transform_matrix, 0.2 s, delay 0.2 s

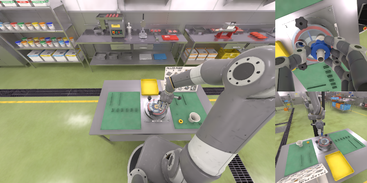R 463 148 201, -1 0 -100, -100 -6 1, 47, tips 0 -37 175, 30 15 178, 0 34 178, -30 20 178. Base. Camera 8 187 910, 55 25 -80, 41 -91 0
matrix: 0.059 -0.998 -0.006 0.463 -0.998 -0.059 -0.001 0.148 0.001 0.006 -1.000 0.201; gripper: 0.047; thumb: 0.000 -0.037 0.175; index: 0.030 0.015 0.178; middle: 0.000 0.034 0.178; ring: -0.030 0.020 0.178
base: 0.000 0.000 0.000

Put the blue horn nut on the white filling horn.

matrix: 0.059 -0.998 -0.004 0.463 -0.998 -0.059 -0.001 0.148 0.000 0.004 -1.000 0.196; gripper: 0.032; thumb: 0.000 -0.026 0.173; index: 0.030 0.011 0.176; middle: 0.000 0.028 0.177; ring: -0.030 0.015 0.176
